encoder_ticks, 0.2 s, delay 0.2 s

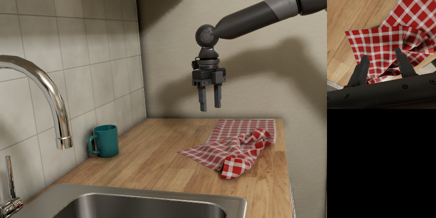R joints -16 28 -8 80 4 73 42, 662 114 140, 0 1 -100, -57 -82 0, 55. Camera 463 1170 369, 32 -92 -21, -95 -31 -7
1868,2361,1959,2958,2095,2875,2528,55

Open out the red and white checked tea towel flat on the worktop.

1853,2476,1951,2878,2110,2842,2616,55
